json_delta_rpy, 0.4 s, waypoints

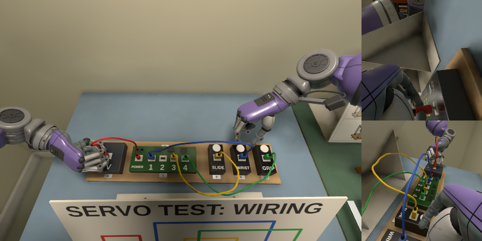R 322 -182 925, -41 4 -91, 3 100 3, 14, tips 16 27 124, 15 68 125, 6 44 74, -10 40 66. L 302 207 886, 37 -74 -57, 87 48 -6, 1, tips 17 -35 105, 19 -57 107, 7 -45 63, -10 -43 56. Base. Head 0 59. Camera 137 0 1340, 52 0 -86, 0 -100 0

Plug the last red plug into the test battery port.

{"right": {"position": {"x": 0.0, "y": 0.6, "z": 0.1}, "rotation": {"roll": 0.8, "pitch": -0.1, "yaw": -0.3}, "thumb": {"thumb_x": 0.6, "thumb_y": -0.2, "thumb_z": 0.0}, "index": {"index_x": -0.2, "index_y": -0.1, "index_z": -0.2}, "middle": {"middle_x": -0.1, "middle_y": 0.2, "middle_z": -0.4}, "ring": {"ring_x": 0.0, "ring_y": 0.1, "ring_z": -0.1}}, "left": {"position": {"x": 0.0, "y": 2.0, "z": -4.0}, "rotation": {"roll": 9.9, "pitch": 5.6, "yaw": -0.1}, "grip": 0.00, "thumb": {"thumb_x": 1.0, "thumb_y": -5.3, "thumb_z": -2.7}, "index": {"index_x": 1.5, "index_y": 7.0, "index_z": -3.3}, "middle": {"middle_x": 0.0, "middle_y": 0.0, "middle_z": -0.1}, "ring": {"ring_x": 0.0, "ring_y": 0.0, "ring_z": -0.1}}, "base": {"forward": -0.4, "left": 0.2, "turn_left": 0.0}, "head": {"pan": 0.1, "tilt": -0.8}}
